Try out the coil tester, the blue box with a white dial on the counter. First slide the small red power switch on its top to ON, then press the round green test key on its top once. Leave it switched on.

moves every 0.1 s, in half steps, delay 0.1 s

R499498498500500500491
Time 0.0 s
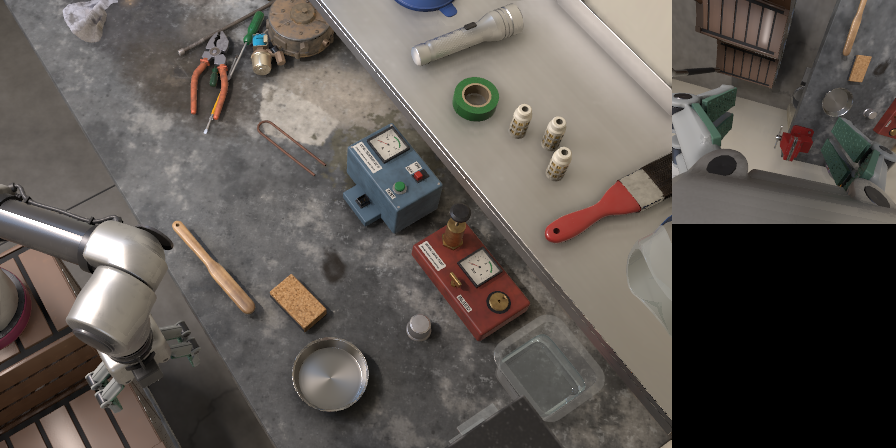C562 R438790343500600500584501555112

hold
R503500500502502499481
R507504505
R509506508503504500472
R513508516504506499500
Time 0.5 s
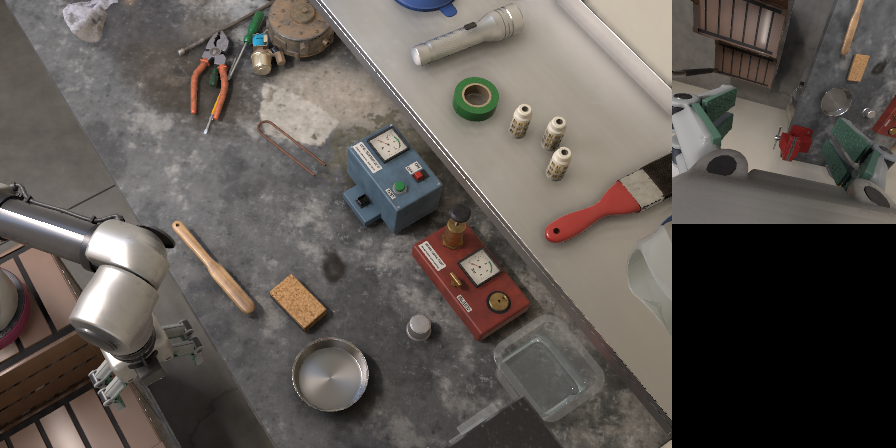C562 R439791344500600500584500554112

R516510520506508498463
R520512528507510499500
R525514531507512499491
R530516537509512498500
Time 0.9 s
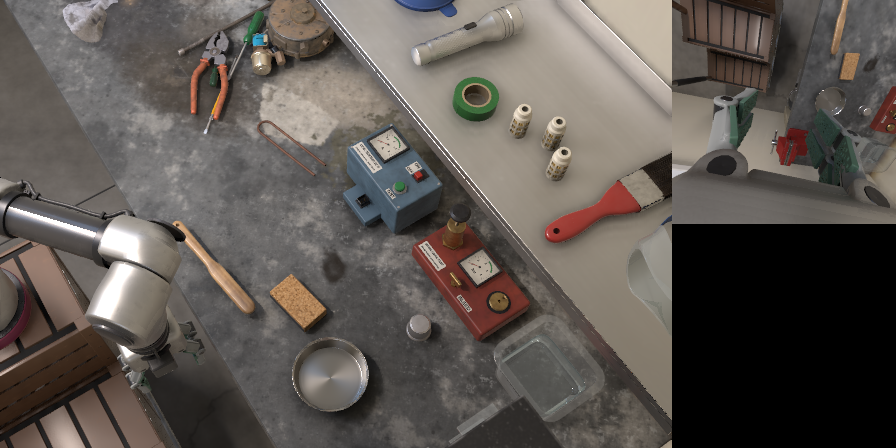C562 R444795351501600505588497547066

R533518541510514497490
R536520545510514497500
R538524547510516497491
R539526548512518496500
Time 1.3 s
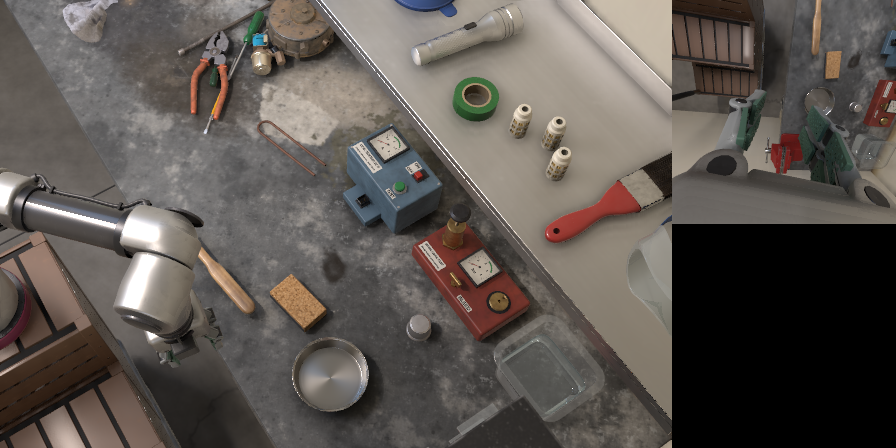C562 R452800361503599512593493536047

R542528549513518497490
R545528553513518497500
R549530558515520496490
R552532561515522496500
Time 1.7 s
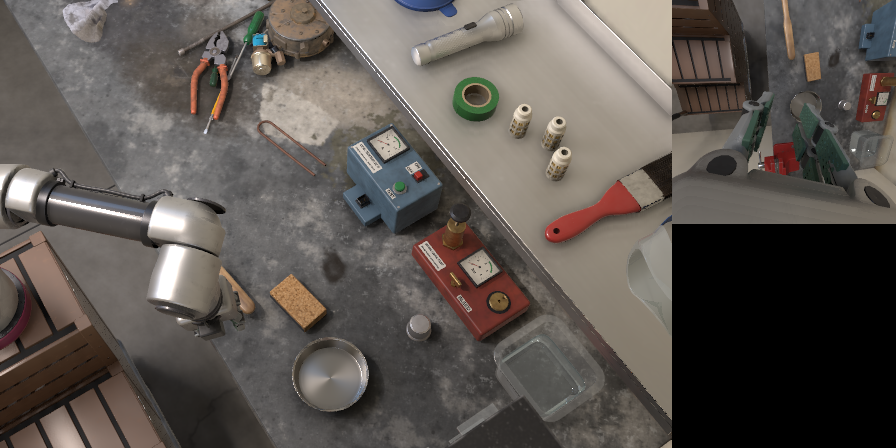C562 R461805372507598519596489524034

R554534564515522496491
R554534567516522495500
R554532567516522495481
R554532567516524495500
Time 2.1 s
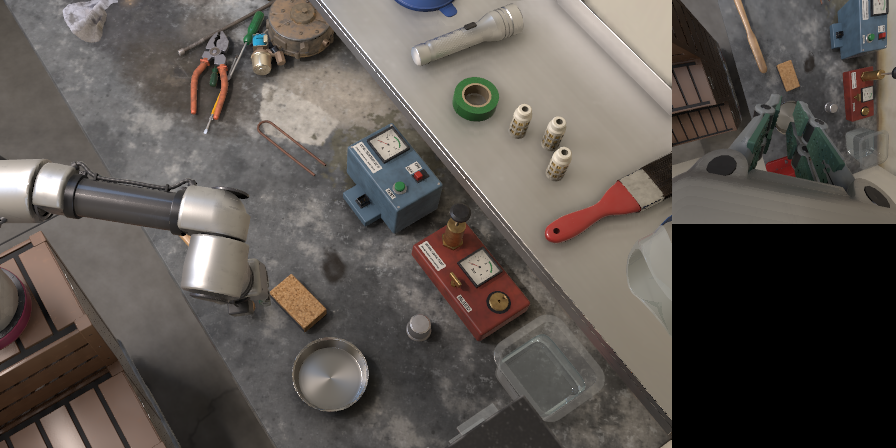C562 R473813387513595528599485506015

R558534569516524495500
R558532569516524495500
R558532566516524495500
R558532566516524495500
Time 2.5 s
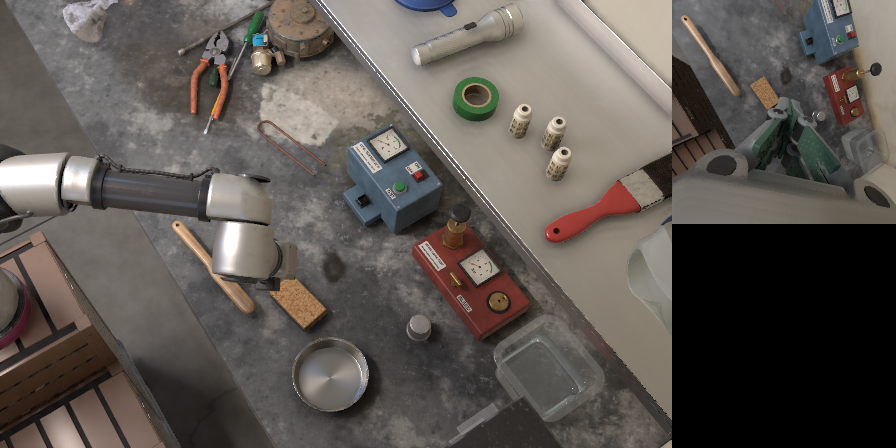C562 R488822404522590537597483484000

R558532569516524495500
R556532570516524495500
R556532570516524495500
R556532570516524495500
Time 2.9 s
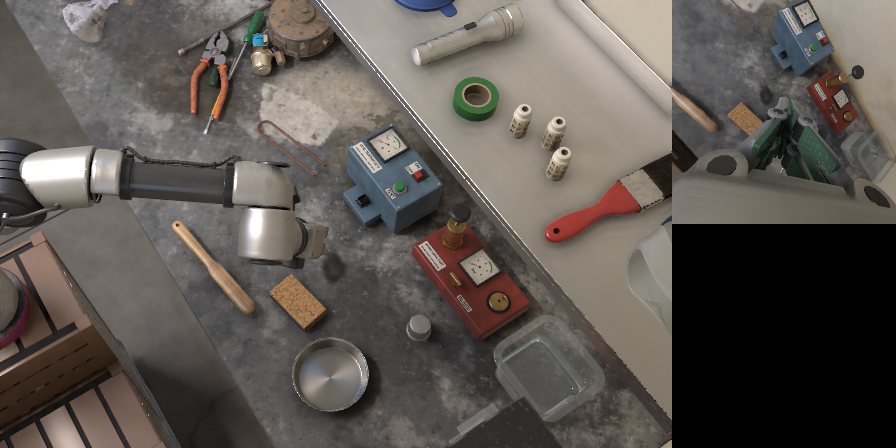C562 R500830420531585542592483465000

R557534567516524495500
R556532563516524495500
R554530561516524495500
R554528561513522494500
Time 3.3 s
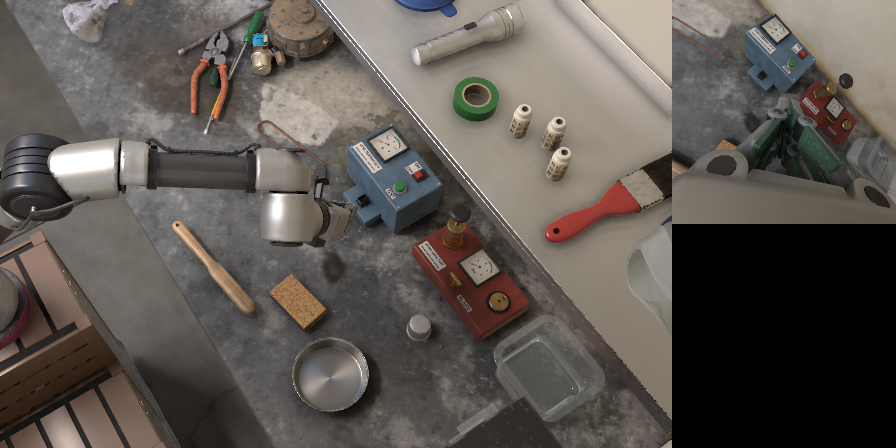C562 R513838434541579545584486447000

R556528563513522494500
R552528561513522494500
R548528556513520494500
R544526555512518496500
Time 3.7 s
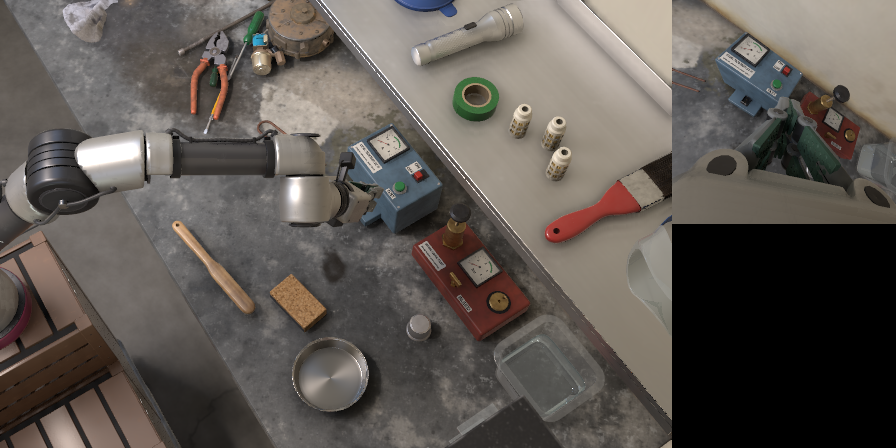C562 R524844448550574545574490434000

R541524551512518496500
R539520548512518496500
R537518542512516496500
R534518539509514495500
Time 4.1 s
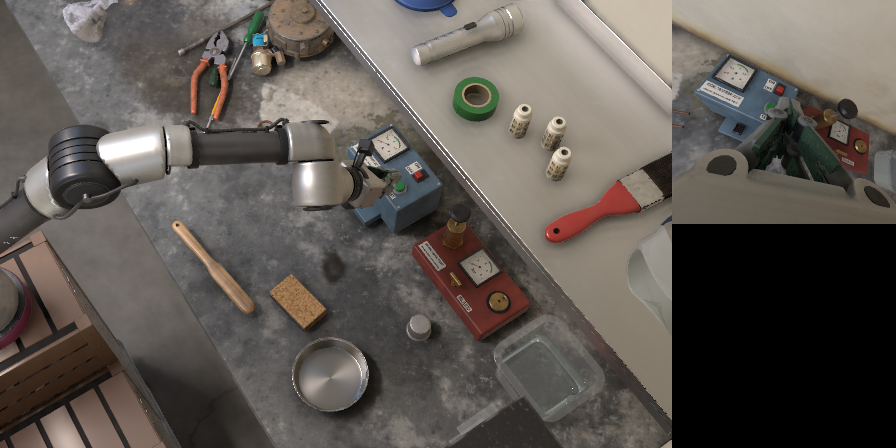C562 R533850460557569544565495424000

R530516535507514497500
R527514530507512497500
R524512524507510497500
R519510521506508498500
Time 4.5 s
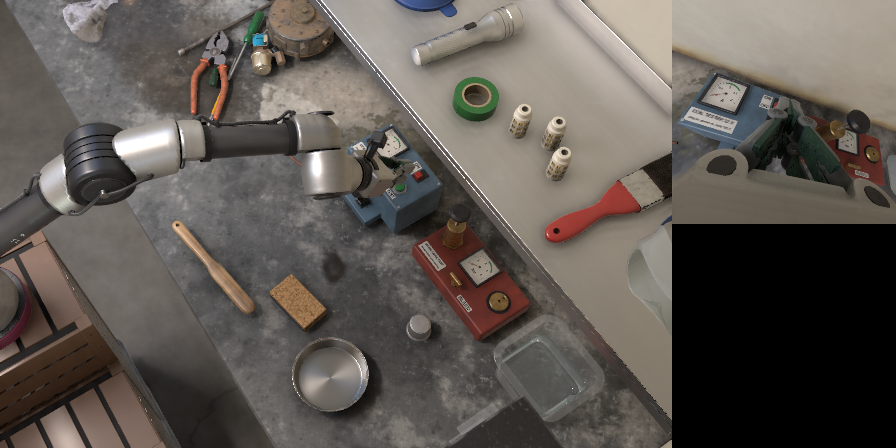C562 R539854466561566543559498419000

R517506517505506496500
R512504511503506497500
R507502505
R501498502
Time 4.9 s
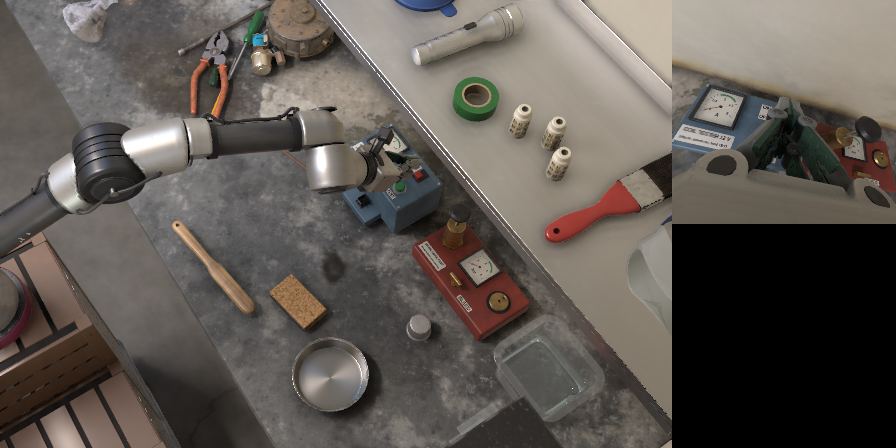C562 R542856470564564542555499416000

R500496500
hold
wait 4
R498494494
hold
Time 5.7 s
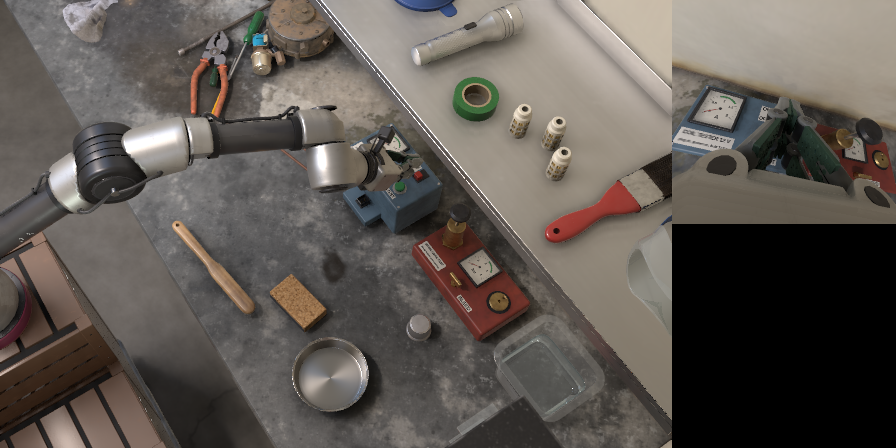C562 R543856470564564542555499416000

hold
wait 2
R499498498
R499500498
R500504500
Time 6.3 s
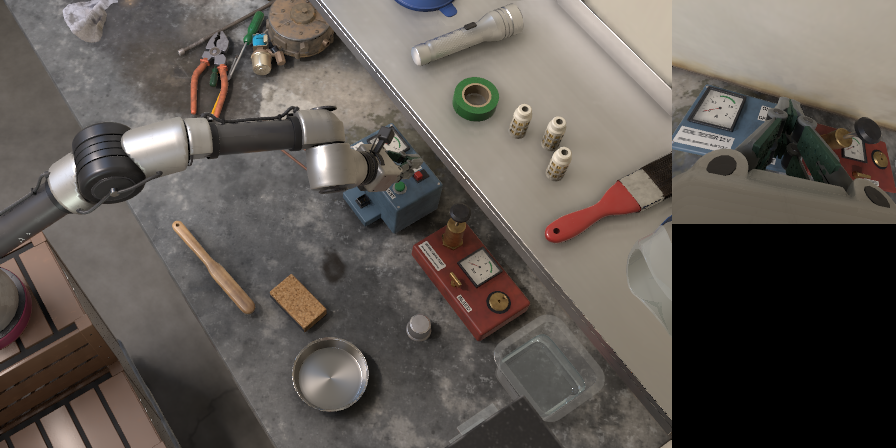C562 R542856470564564542555499416000

R502506499
R503508500
R503508500
R502508499
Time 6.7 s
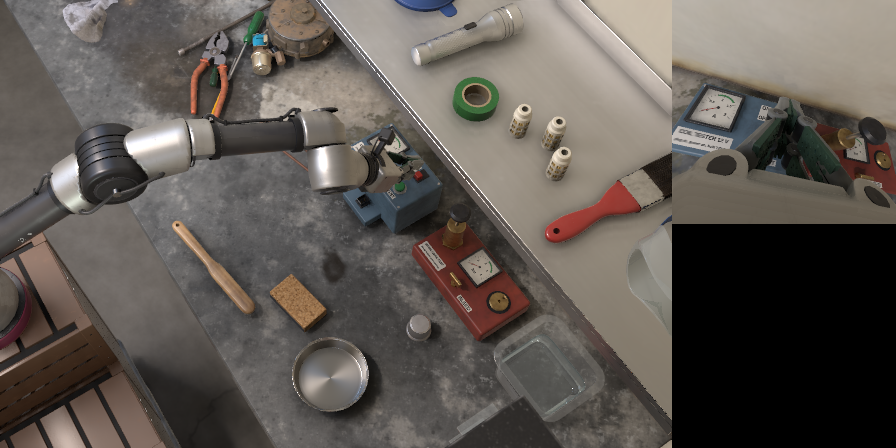C562 R543858471564564542555499416000

R502508499
R502508499
R502508499
R502506499
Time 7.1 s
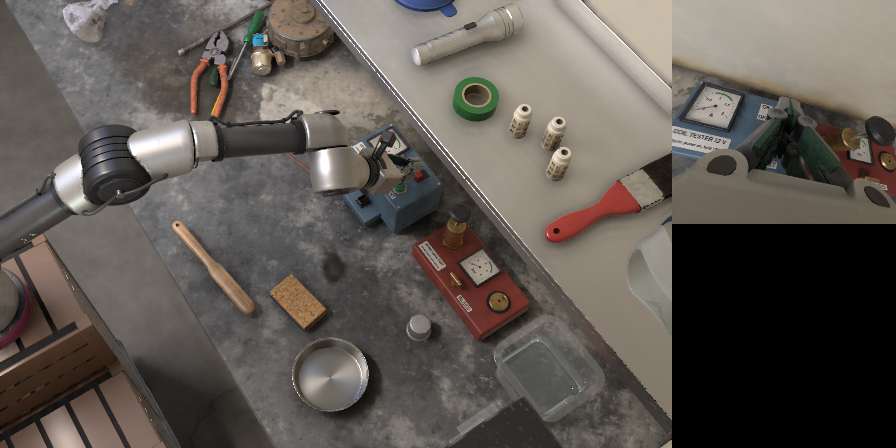C562 R544860471564564542555499416000

R503506500
R501506502
R503508500
R502508499
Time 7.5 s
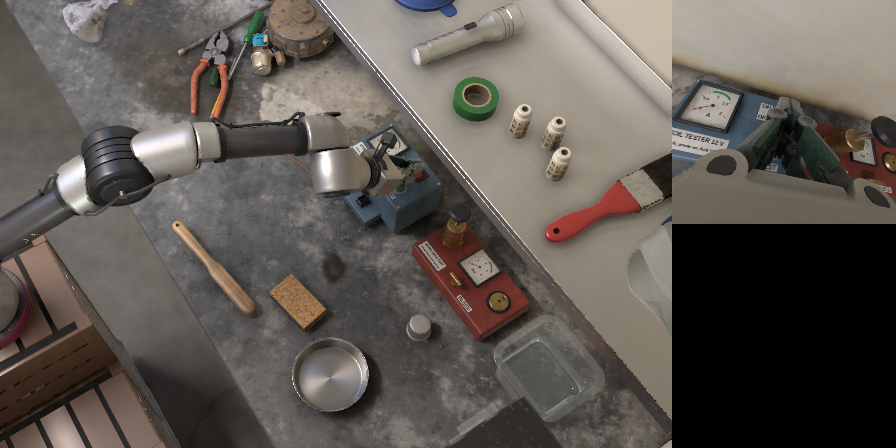C562 R544863472564564542555499416000

R502508499
R502506499
R502506499
R502504499
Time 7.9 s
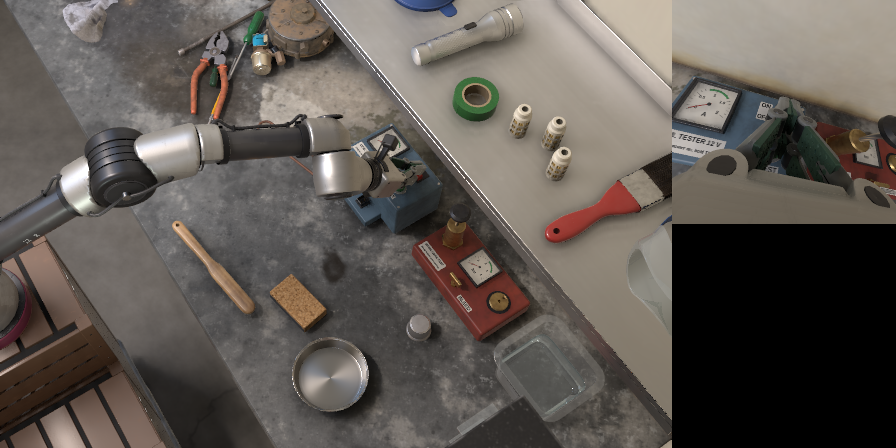C562 R545865472564564542555499416000

hold
hold
R499498498
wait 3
R500498497
R502500499
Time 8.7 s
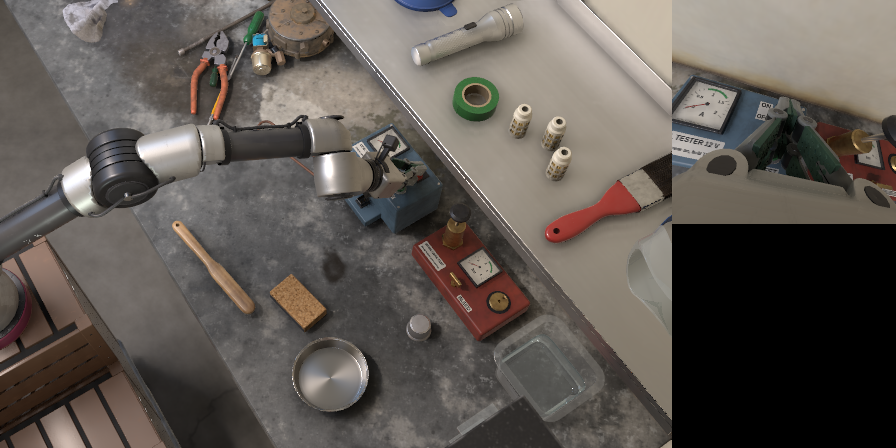C562 R545865472564564542555499416000

hold
R501498502
R503498500
hold
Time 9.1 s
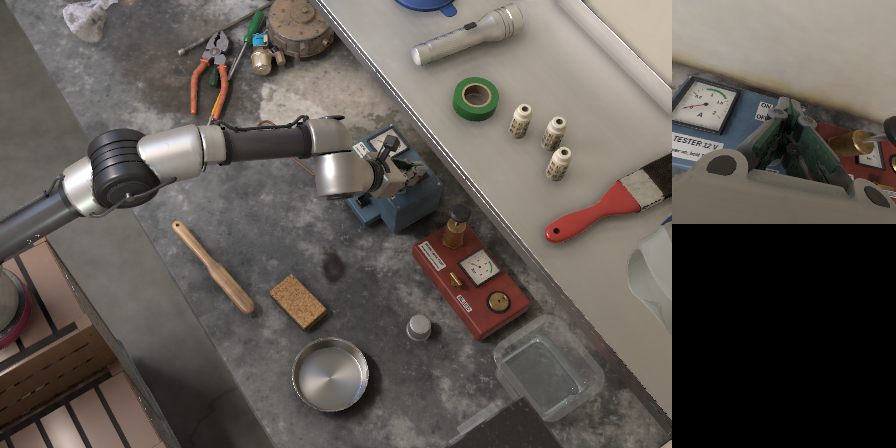C562 R546866472564564542555499416000

hold
R500496500
hold
R500496500
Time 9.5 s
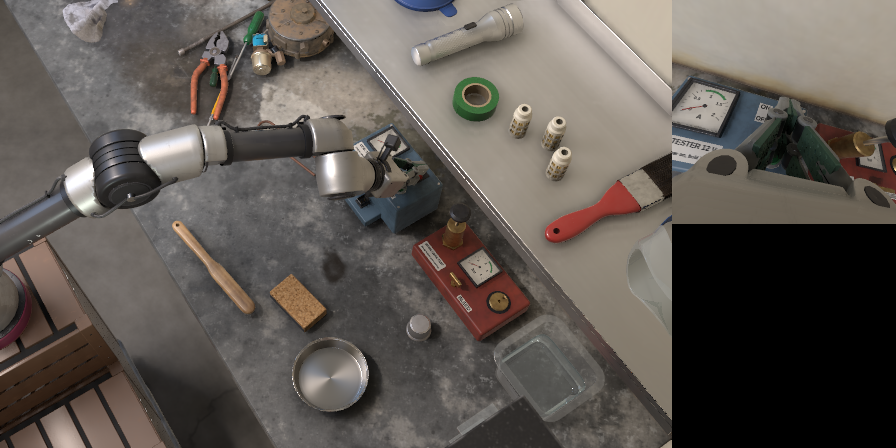C562 R546866473564564542555499416000

R502496499
R502496499
R502498499
R502498499
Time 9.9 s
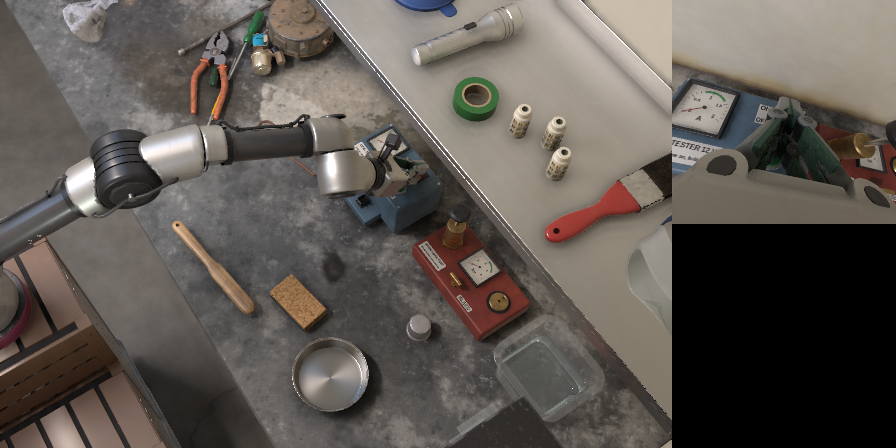C562 R547866473564564542555499416000

R502498499
R503498500
R503498500
R502498499
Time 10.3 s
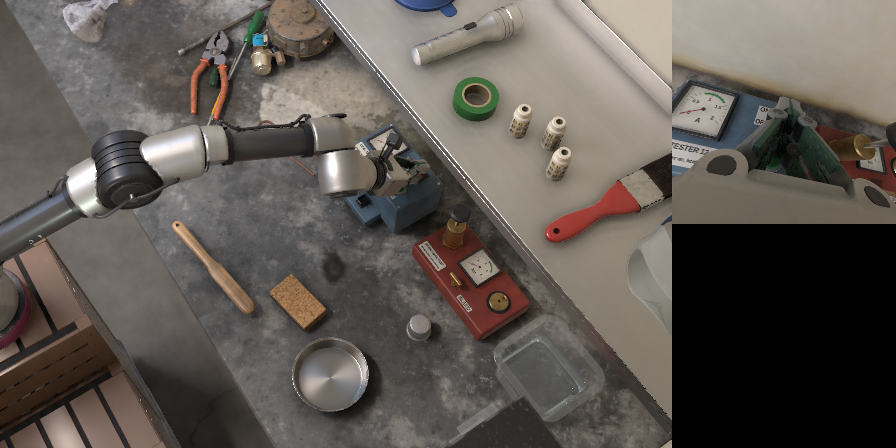C562 R547866474564564542555499416000

R502498499
hold
hold
R500498500
hold
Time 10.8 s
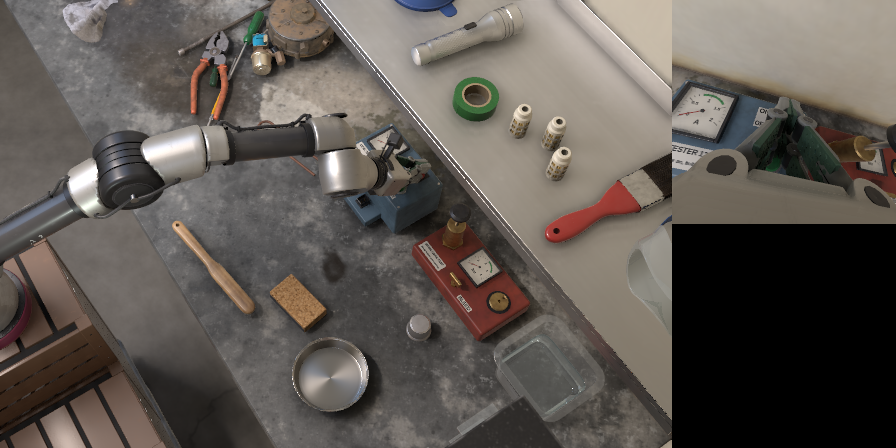C562 R548866474564564542555499416000

R503498500
hold
hold
R500498500
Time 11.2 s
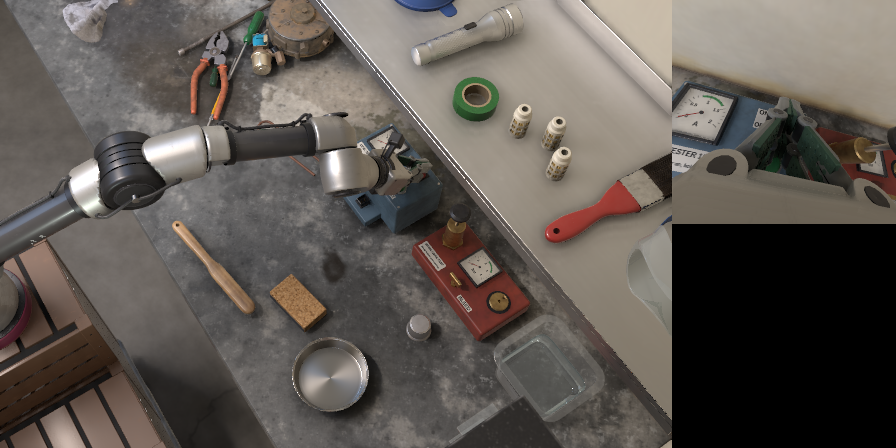C562 R548866474564564542555499416000

hold
R503496500
hold
R503498500
hold
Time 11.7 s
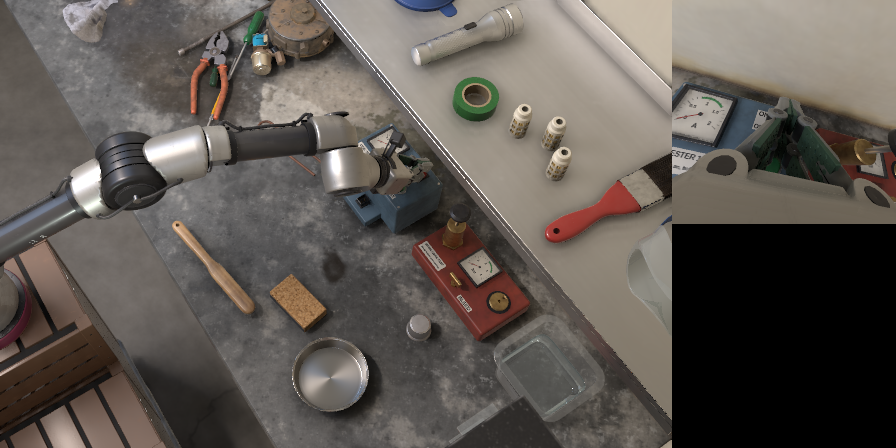C562 R549866475564564542555499416000

R502498499
R502498499
R502498499
R502498499
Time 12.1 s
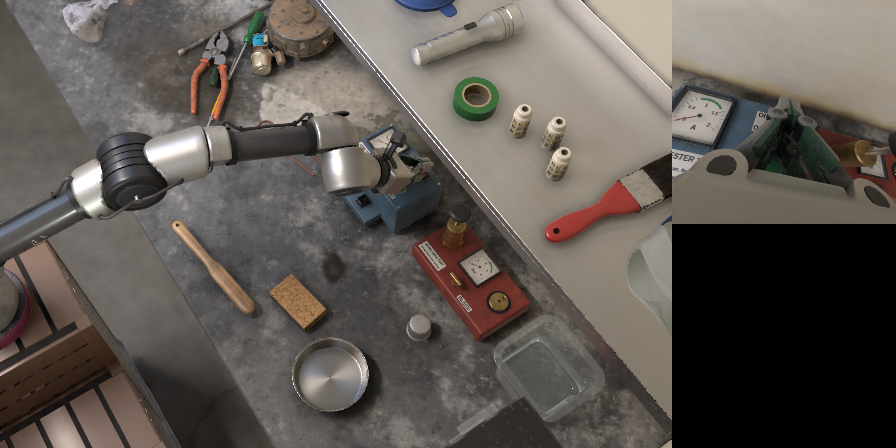C562 R549866475564564542555499416000

R502496499
R502496499
R503496500
R503498500
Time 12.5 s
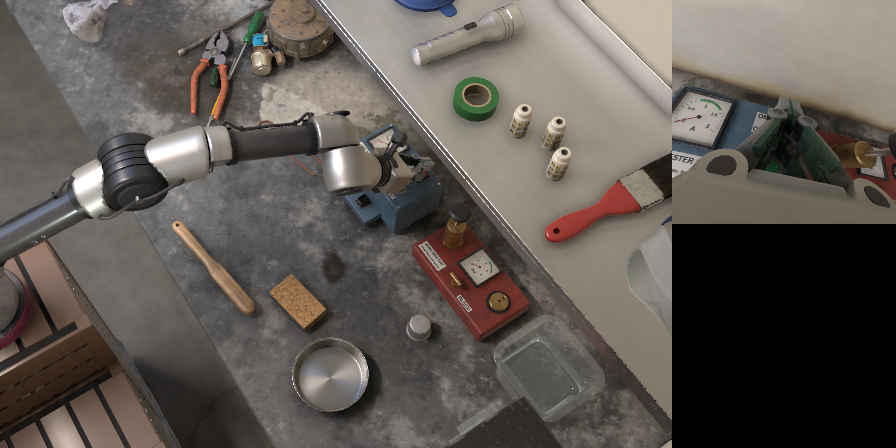C562 R550866475564565542555500416000

R503498500502500499500
hold
R504498502
hold
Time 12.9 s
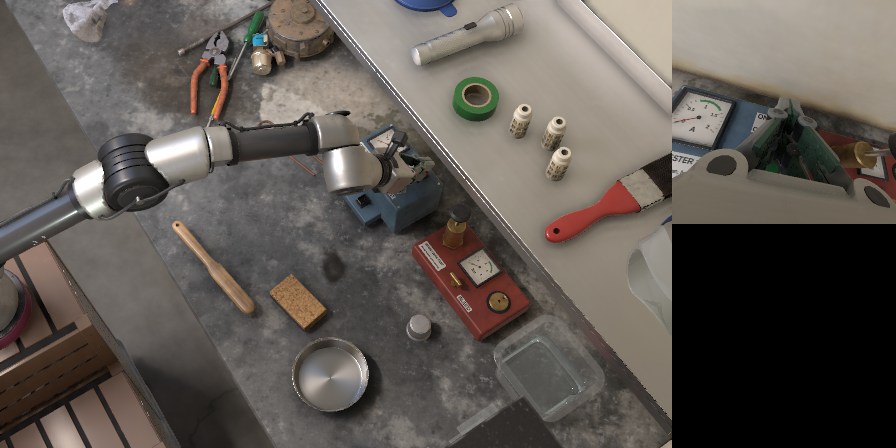C562 R550866475564565542555500416000

R499498498
hold
hold
hold
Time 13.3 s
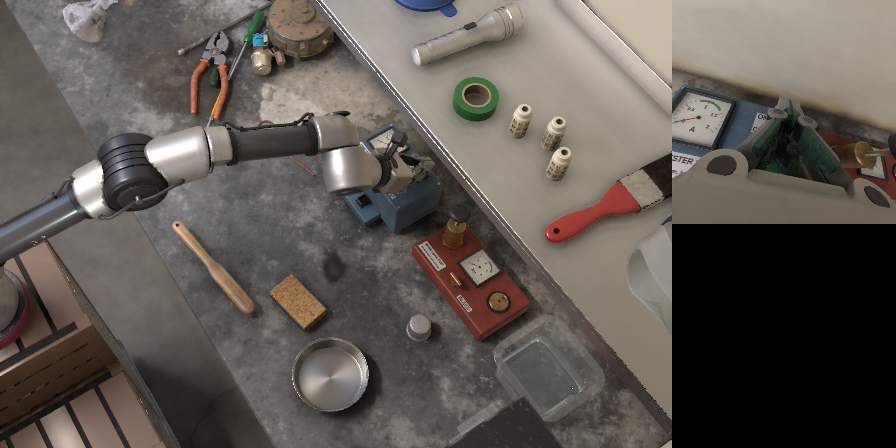C562 R550866475564564542555500416000

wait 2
R497498497
R495496494
R491492492
R487486490
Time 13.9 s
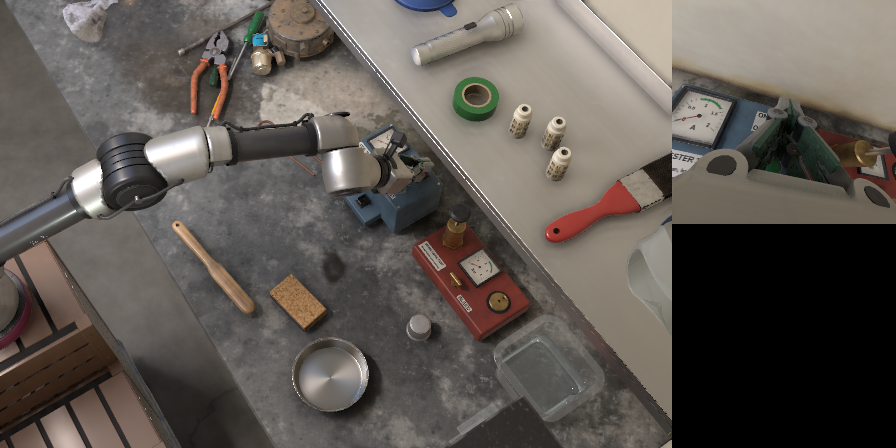C562 R549866475564564542555500416000

R484484487
R483484485
R479484483
R479482483
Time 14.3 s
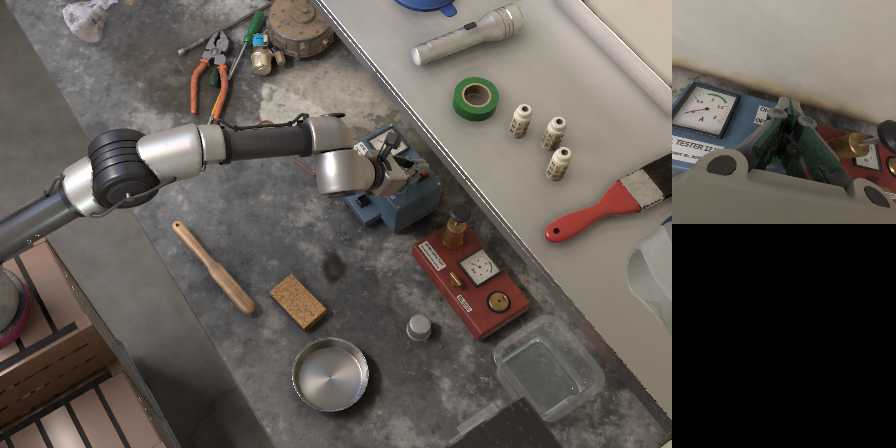C562 R546863472564564542555500416000

R479482483
R482484487
R484484487
R486488488
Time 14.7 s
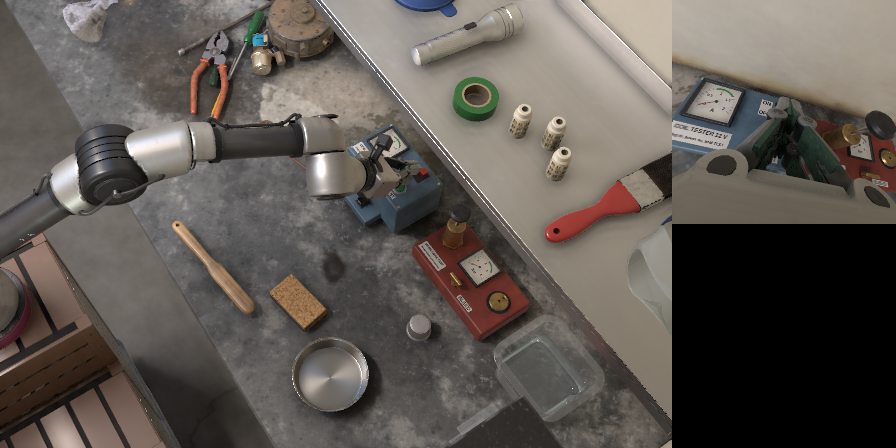C562 R542860469565564542555500416000

R488488492
R492490493
hold
hold
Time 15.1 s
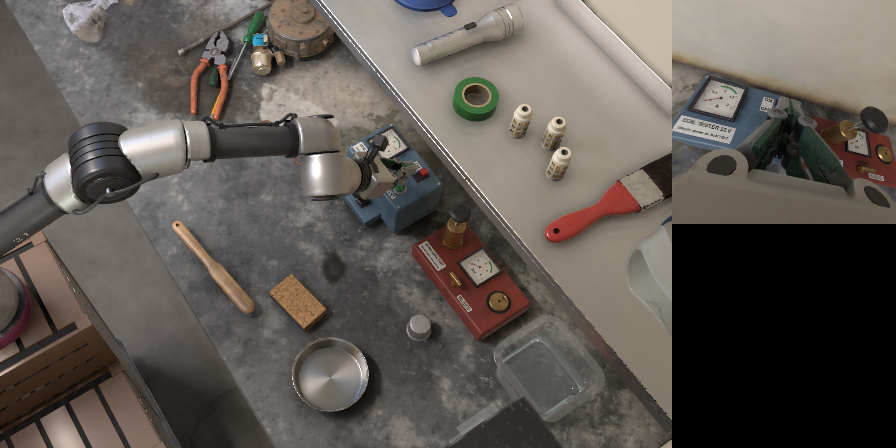C562 R540859468564564542555500416000

R499498498
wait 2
R499498498
R497500497
R497504497
R499504498
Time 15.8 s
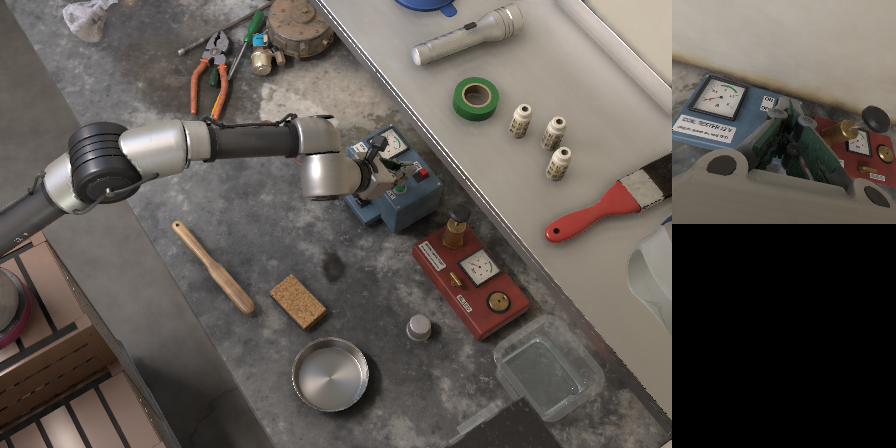C562 R540860468564564542555500416000

R499506498
R497506497
R499508496
R500506497
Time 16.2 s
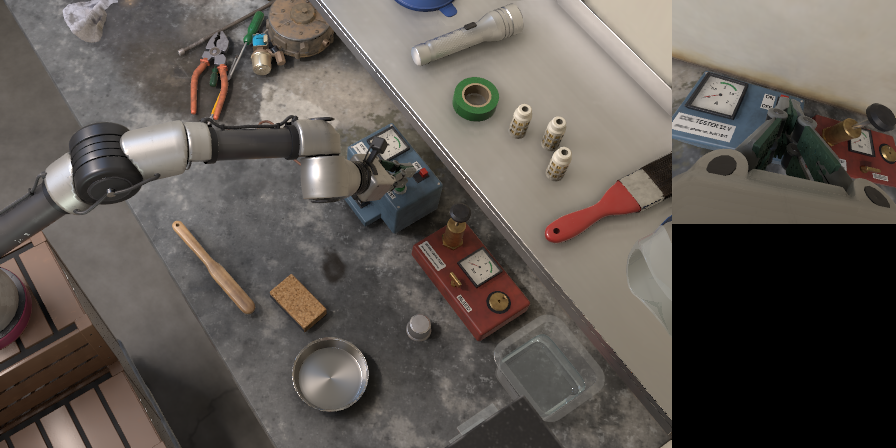C562 R540862468564564542555500416000

R499504498
R497502497
R499502496
hold
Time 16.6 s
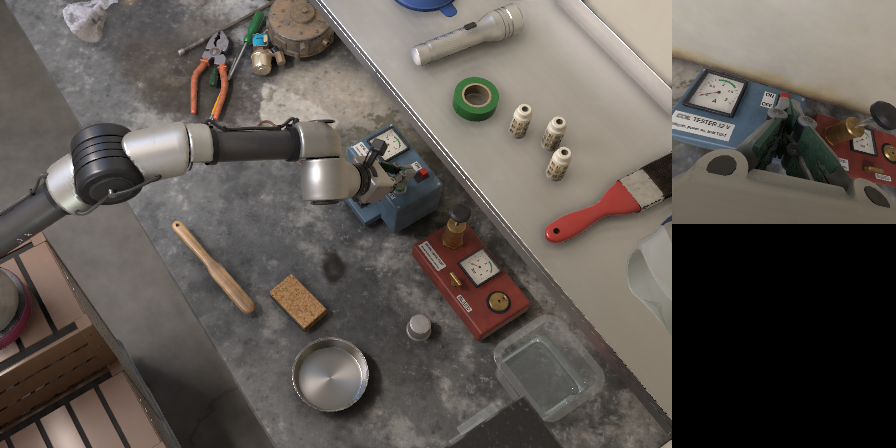C562 R540863468564564542555500416000

R499500498
R499500498
hold
hold
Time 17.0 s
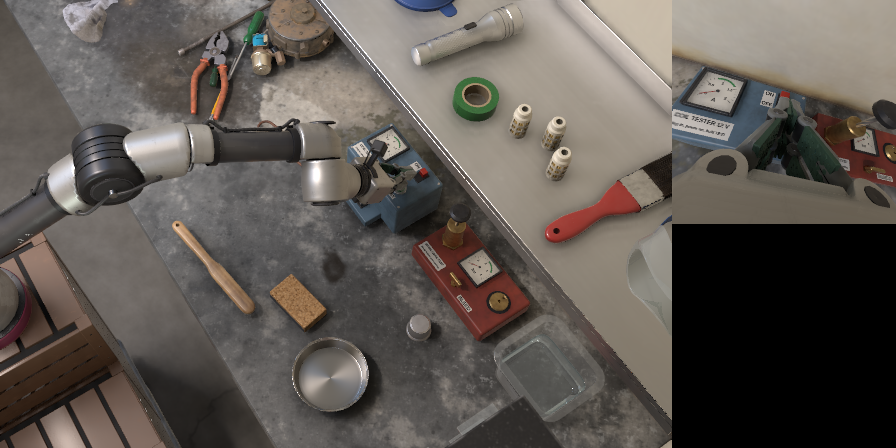C562 R540864468564564542555500416000

R499498496
R499500496
R499500498
R499498498
R499500498
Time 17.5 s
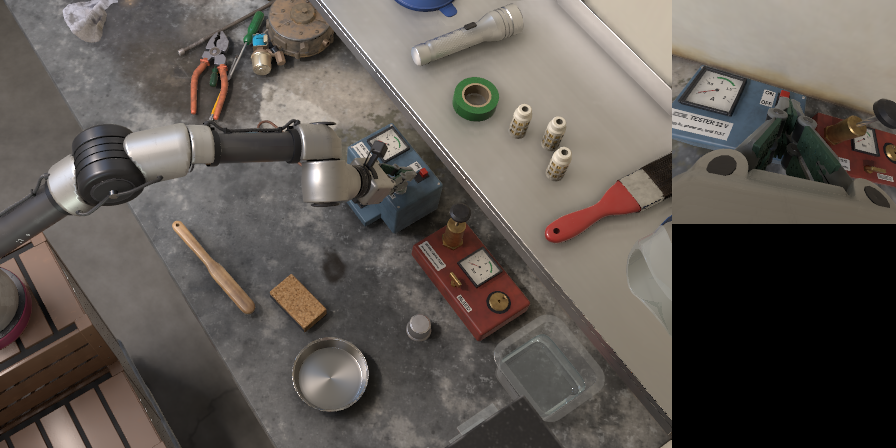C562 R540864468564564542555500416000

hold
R500500497
R500500497
hold
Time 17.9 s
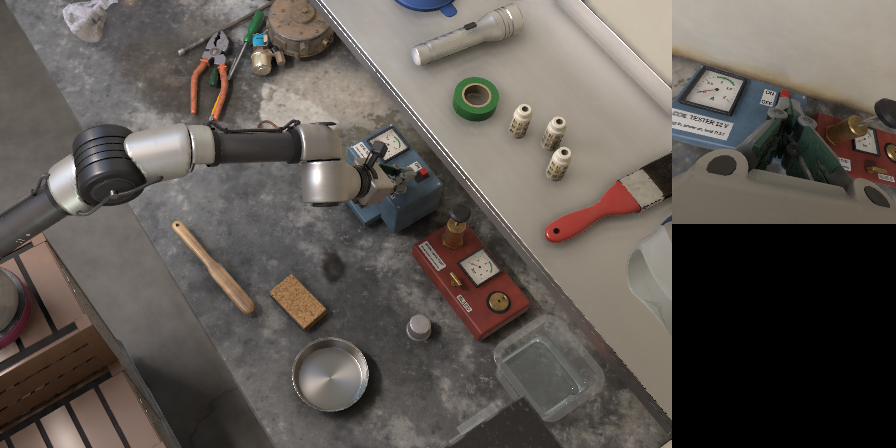C562 R540865468564564542555500416000

R499500498
R499502498
hold
hold
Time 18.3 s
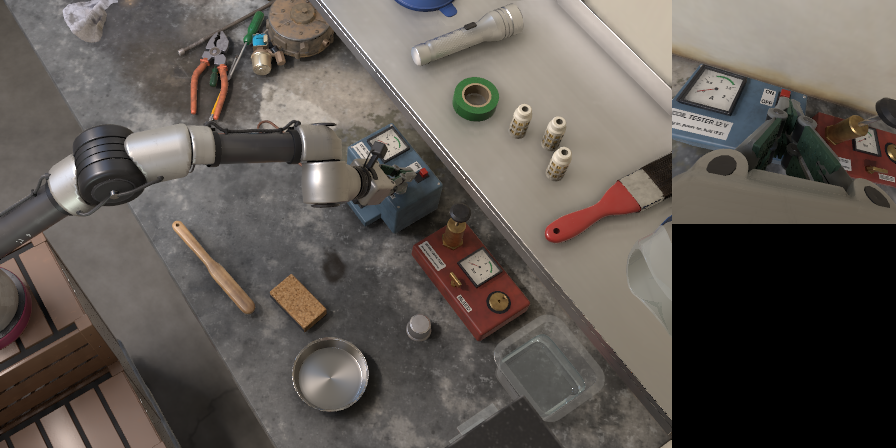C562 R540865468564564542555500416000

R499500498
R499502498
hold
R499504498
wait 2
R499506498
hold
R499508498
hold
R499510498
hold
R499512498
R499498498
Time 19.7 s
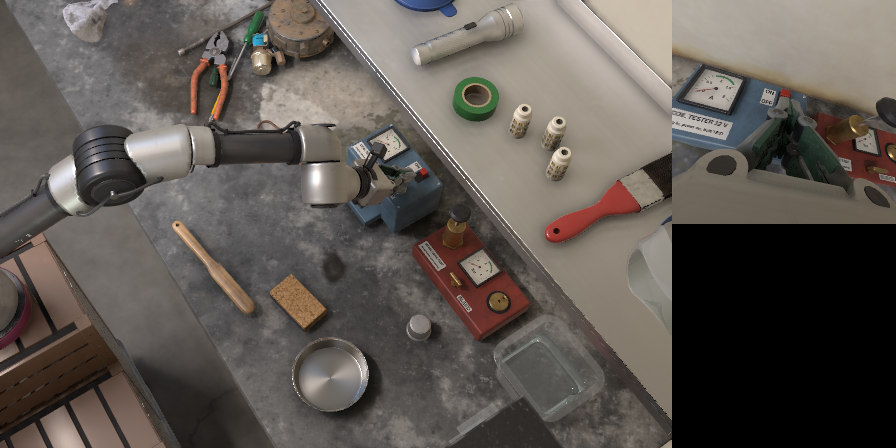C562 R540865468565564542555500416000

hold
hold
hold
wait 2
R499494498
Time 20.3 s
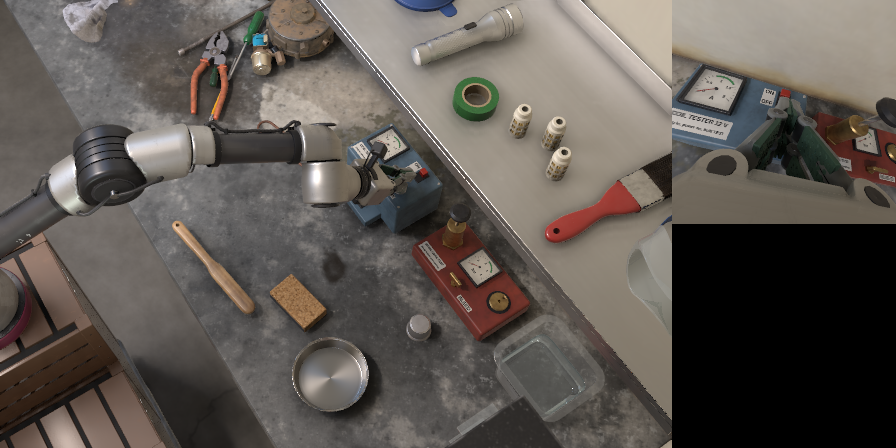C562 R540865468564564542555500416000

R499490498
R496486498
R496480498
R495472497
